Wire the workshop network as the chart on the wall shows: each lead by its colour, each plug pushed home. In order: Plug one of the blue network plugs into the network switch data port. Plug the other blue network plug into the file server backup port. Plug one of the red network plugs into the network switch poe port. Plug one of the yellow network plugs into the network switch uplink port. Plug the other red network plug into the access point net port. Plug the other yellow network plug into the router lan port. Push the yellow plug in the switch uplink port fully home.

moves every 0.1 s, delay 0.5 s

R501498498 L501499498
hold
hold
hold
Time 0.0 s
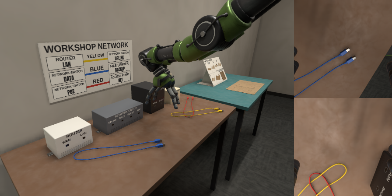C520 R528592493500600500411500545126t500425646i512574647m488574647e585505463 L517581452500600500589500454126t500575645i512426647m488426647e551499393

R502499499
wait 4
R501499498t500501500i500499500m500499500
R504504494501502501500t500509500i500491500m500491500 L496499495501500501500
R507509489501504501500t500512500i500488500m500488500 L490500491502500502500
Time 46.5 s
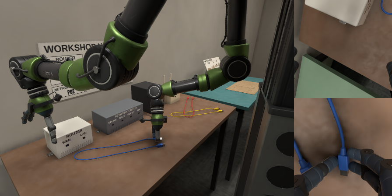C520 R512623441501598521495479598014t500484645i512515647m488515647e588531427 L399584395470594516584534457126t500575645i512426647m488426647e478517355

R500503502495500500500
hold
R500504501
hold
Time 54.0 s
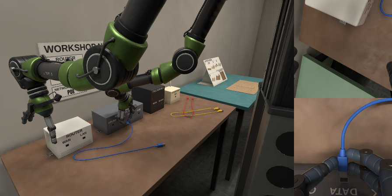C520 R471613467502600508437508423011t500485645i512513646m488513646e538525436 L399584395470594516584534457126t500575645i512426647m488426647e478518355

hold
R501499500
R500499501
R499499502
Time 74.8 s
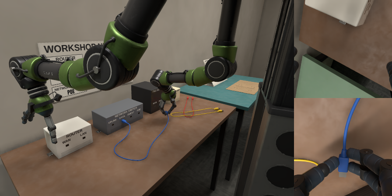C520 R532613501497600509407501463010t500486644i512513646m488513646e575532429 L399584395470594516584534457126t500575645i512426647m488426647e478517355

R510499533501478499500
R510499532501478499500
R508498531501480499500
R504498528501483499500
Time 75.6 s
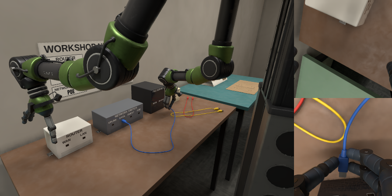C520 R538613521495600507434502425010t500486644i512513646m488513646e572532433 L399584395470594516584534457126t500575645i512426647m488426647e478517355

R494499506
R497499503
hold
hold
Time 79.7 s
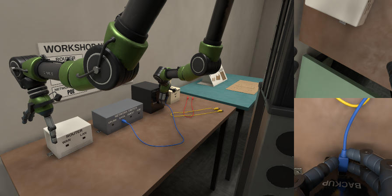C520 R530613534498600509444506417010t500486645i512513646m488513646e565531444 L399584395470594516584534457126t500575645i512426647m488426647e478517355

Rt500502499
Ri500498499
hold
Rt500502500i500499500m500498500
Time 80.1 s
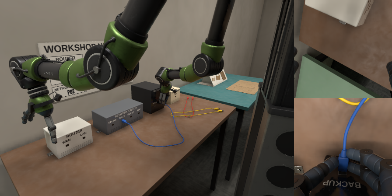C520 R530613534492599514444507418010t500486645i512513646m488513646e567532442 L399584395470594516584534457126t500575645i512426647m488426647e478517355

hold
Rt500506498i500495499m500495498
Rt500513494i500489496m500489495
Rt500518491i500485494m500485493
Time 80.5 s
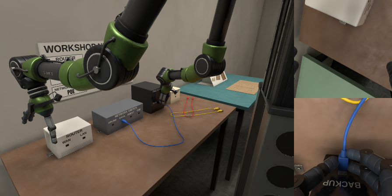C520 R530613534491598515444507418011t500485645i512513646m488513646e568532441 L399584395470594516584534457126t500575645i512426647m488426647e478517355

hold
R500499500t500519491i500485494m500485494
hold
R499498501t500519490m500484493
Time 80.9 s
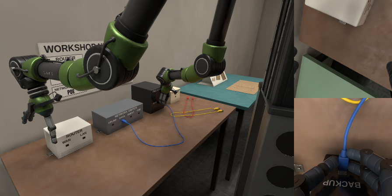C520 R530613534491598515444507418009t500486645i512513646m488513646e568532441 L399584395470594516584534457126t500575645i512426647m488426647e478517355

R498498502t500522488i500482492m500482492
R497498503t500524487i500480491m500480491
R496498503t500525486m500479490
R495498504
hold
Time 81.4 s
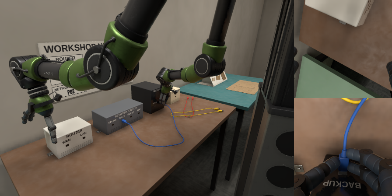C520 R530613534491599515444507418008t500488644i512513646m488512646e568532441 L399584395470594516584534457126t500575645i512426647m488426647e478517355

R494499505
hold
R493499506
R493498507
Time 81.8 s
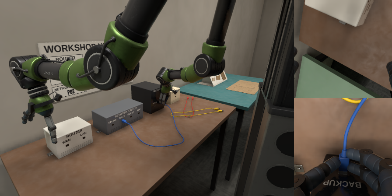C520 R530613534491599514443507418007t500488644i512513646m488512646e567532442 L399584395470594516584534457126t500575645i512426647m488426647e478517355

R493498507
hold
hold
hold
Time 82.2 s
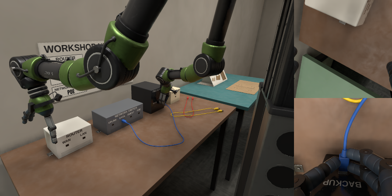C520 R530613535492599514443507418007t500488644i512513646m488512646e567531442 L399584395470594516584534457126t500575645i512426647m488426647e478517355

hold
hold
R493499506
R492499507
R492498507
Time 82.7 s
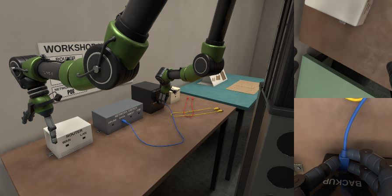C520 R530613535492599514444507418007t500488644i512513646m488512646e566531443 L399584395470594516584534457126t500575645i512426647m488426647e478517355

R491498508
R492498507
R492497506
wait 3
R494498505
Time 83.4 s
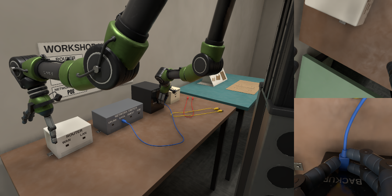C520 R529613536492599514443507418007t500488644i512513646m488512646e566531444 L399584395470594516584534457126t500575645i512426647m488426647e478517355

R496498504
R497498503
R498498502
R499498501
R500498500
R501498499
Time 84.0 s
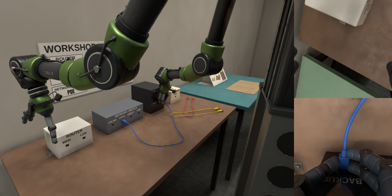C520 R529613536492599514444507418007t500488644i512513646m488512646e566531444 L399584395470594516584534457126t500575645i512426647m488426647e478517355

hold
hold
hold
R500499500t500522489i500482492m500481492
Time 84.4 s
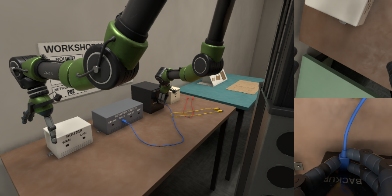C520 R529613535491599514444507418007t500488644i512513646m488513646e566531443 L399584395470594516584534457126t500575645i512426647m488426647e478517355

R499499500t500510495i500492496m500492496
Rt500495501i500504500m500504500
Rt500490502i500508501m500508501
Rt500489502i500509502m500508501
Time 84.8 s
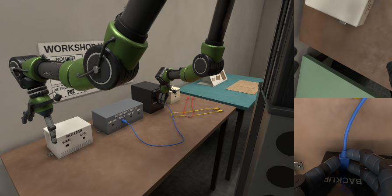C520 R529613535491599515444507418008t500488644i512513646m488513646e567531442 L399584395470594516584534457126t500575645i512426647m488426647e478517355

R500499500i500507501
Rt500498500i500502500m500502500
hold
hold
hold
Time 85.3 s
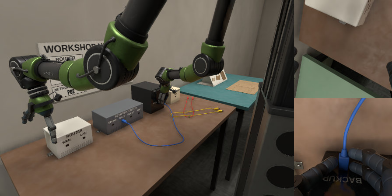C520 R529613536491598515444507418022t500480645i512519646m488519647e567531443 L399584395470594516584534457126t500575645i512426647m488426647e478517355

R502498498
R503495497
R506491494
R508487492501501500500
R511485489500503500500
R514485488500506500500
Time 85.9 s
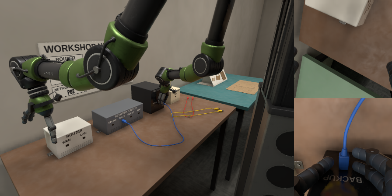C520 R529613536491598515444507418027t500477645i512522647m488521647e567531443 L399584395470594516584534457126t500575645i512426647m488426647e478517355

R516488487499511501500
R518493486499515501500
R519496485499518502500
R521499485499520502500t500503500i500496500m500497500
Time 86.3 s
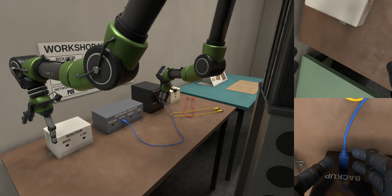C520 R531609534491598515443508418027t500477645i512522647m488521647e569532439 L399584395470594516584534457126t500575645i512426647m488426647e478517355

R521500484498521502500t500503499i500498499m500498499
R521500484498522502500t500503500i500497500m500498500
R521500484498522502500t500502500i500498500m500498500
R521501485498522502500m500499500
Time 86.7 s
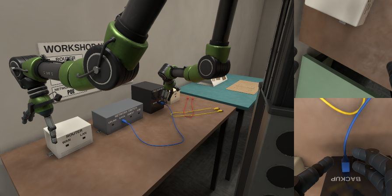C520 R536606529492598516432506427027t500477645i512522647m488521647e571532435 L399584395470594516584534457126t500575645i512426647m488426647e478517355

R521501485498522502500t500502499m500498499
R521501485498522502500t500500501m500500501
R522501485498523502500m500500501
R522501485498523502500
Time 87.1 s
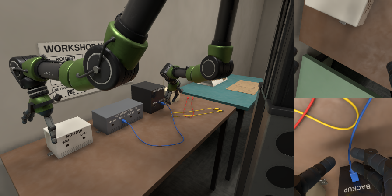C520 R543607524493598516416503446021t500481645i512518646m488518646e573532432 L399584395470594516584534457126t500575645i512426647m488426647e478517355

R522502485498522501500
R522502485498522501500t500500499
R522502485498522502500
R522502485498522502500
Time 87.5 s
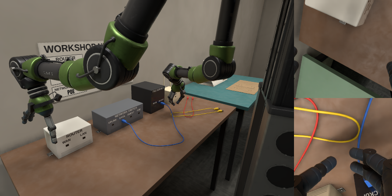C520 R550607519495599515404499471019t500481646i512518646m488518647e574533430 L399584395470594516584534457126t500575645i512426647m488426647e478517355

R522502485498522502500
R521502484498522502500
R521501483498522502500
R521501483498522502500
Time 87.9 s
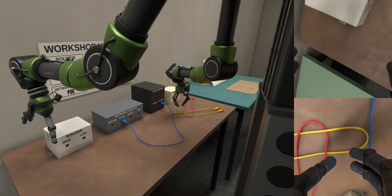C520 R556608515496599515400497493019t500481645i512518646m488518647e575532428 L399584395470594516584534457126t500575645i512426647m488426647e478517355

R521501484498522502500
R521501485498522502500
R521501485498522502500
R521501484498522502500
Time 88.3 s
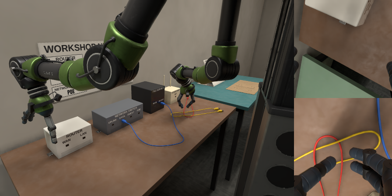C520 R563609510497599513402495518019t500481645i512518646m488518647e575532426 L399584395470594516584534457126t500575645i512426647m488426647e478517355

R521502485498522502500
R521502486498522502500
R521502486498522501500
R521502486499522501500
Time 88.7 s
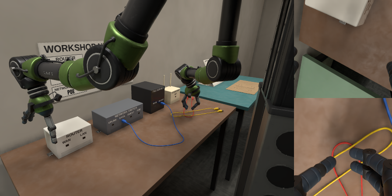C520 R570609505498599512409493542019t500481645i512518646m488518647e576532424 L399584395470594516584534457126t500575645i512426647m488426647e478517355

R521501485498522502500
R522501485498522502500
R522501485498522502500
R522501484499522502500
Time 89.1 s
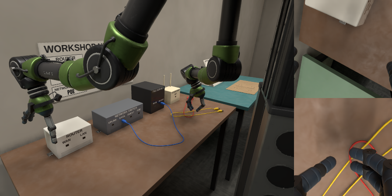C520 R577610500498599510423492563019t500481645i512518646m488518647e575532422 L399584395470594516584534457126t500575645i512426647m488426647e478517355

R522501484500522502500
R522501484501521502500
R520501485501519502500
R518501486500517501500
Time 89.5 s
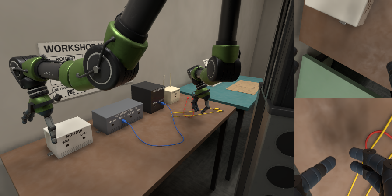C520 R584611495499600509443492582019t500481645i512518646m488518647e574532421 L399584395470594516584534457126t500575645i512426647m488426647e478517355

R514500490498514501500
R510500493497511501500
R506500497497507501500
hold
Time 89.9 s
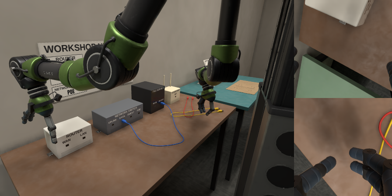C520 R590611490498600510461490592019t500481645i512518646m488518647e572532418 L399584395470594516584534457126t500575645i512426647m488426647e478517355

hold
hold
hold
B499494500
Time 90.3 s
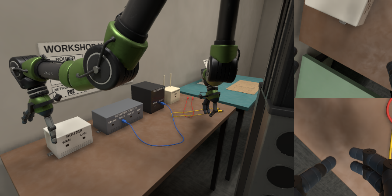C520 R594611488498600508475492596019t500481645i512518646m488518647e571532419 L399584395470594516584534457126t500575645i512426647m488426647e478517355

B498482500
B497469500
B496458500
B495450500
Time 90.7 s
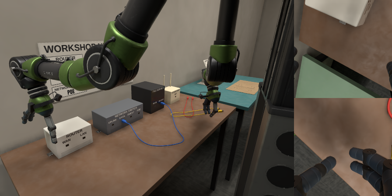C520 R594611488498600507476493597019t500481645i512518646m488518647e571532420 L399584395470594516584534457126t500575645i512426647m488426647e478517355

B494443500
B493440500
B493440501
B494444501
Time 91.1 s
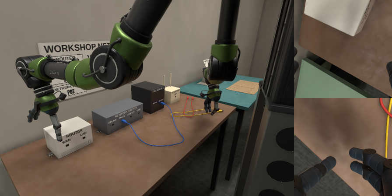C520 R601611499498600507476493597019t500481645i512518646m488518647e578532430 L406584407470594516584534457126t500575645i512426647m488426647e484517365

B495450500
B496458500
B497469500
B498481500
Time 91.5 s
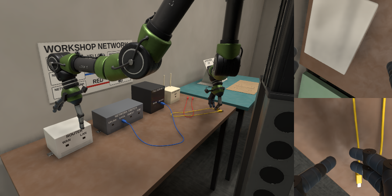C520 R614611519498600507476493597019t500481645i512518646m488518647e591532450 L419584426470594515584534457126t500575645i512426647m488426647e498517385

hold
hold
hold
hold
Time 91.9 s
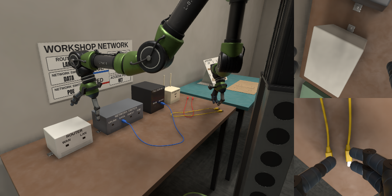C520 R624612534498600507475493597019t500481645i512518646m488518647e601532465 L429584442469594515584534457126t500575645i512426647m488426647e508517401

hold
hold
hold
hold
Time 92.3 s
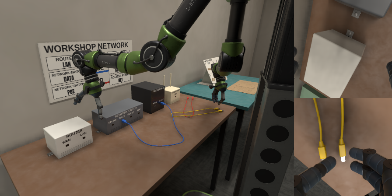C520 R624611534498600507475493597019t500481645i512518646m488518647e602532467 L429584442470594516584534458126t500575645i512426647m488426647e509517402

hold
hold
R500499498
hold
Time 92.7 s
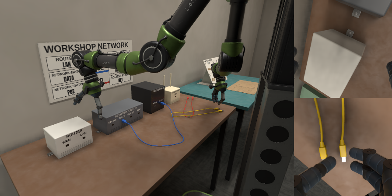C520 R625611535498600507476493597019t500481645i512518646m488518647e602532467 L430584443470594515584534457126t500575645i512426647m488426647e509517402

hold
R501504500
R501508501
R501515502
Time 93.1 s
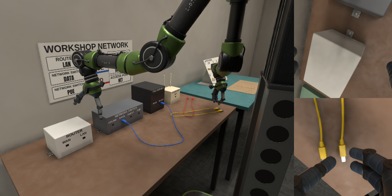C520 R624611535498600507475493597019t500481645i512518646m488518647e602532467 L430584442470594516584534457126t500575645i512426647m488426647e509517402

R502520502500501500500
R502522502
R501520501
R501517500
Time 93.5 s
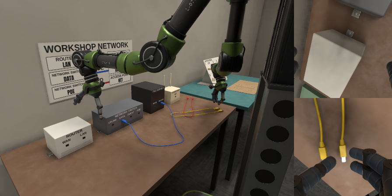C520 R624613535498600507476493597019t500481645i512518646m488518647e602532467 L430584442470594516584534457126t500575645i512426647m488426647e509517402

R500513500
R501510500
R501507500
hold
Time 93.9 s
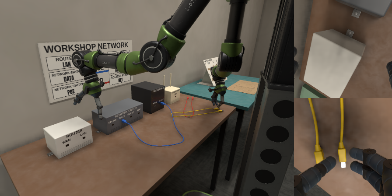C520 R625620536498600507476493597019t500481645i512518646m488518647e603532470 L430584442470594516584534457126t500575645i512426647m488426647e509517402

hold
hold
R500500499
hold
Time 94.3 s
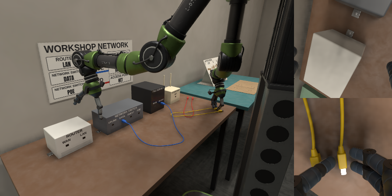C520 R625623536498600507476493597019t500481645i512518646m488518647e603532472 L430584442470594516584534457126t500575645i512426647m488426647e509517402

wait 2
Rt500503500i500497500m500495499
Rt500504500i500496500m500494499
Ri500496500
Rt500500501i500499500m500499500
Rt500503499i500498499m500497499
Rt500506497i500495498m500495498
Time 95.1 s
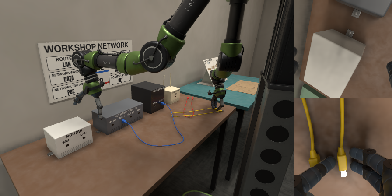C520 R625623536498600507476493597018t500482645i512517646m488517647e603532472 L430584442470594516584534457126t500575645i512426647m488426647e509517402

Rt500508497i500494498m500494498
hold
Rt500506498m500494498
hold
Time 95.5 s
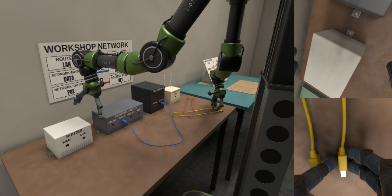C520 R625623536498600507476493597012t500484645i512514646m488513646e603532472 L430584442470594516584534457126t500575645i512426647m488426647e509517402

hold
R501497500
R500494500
R499489502
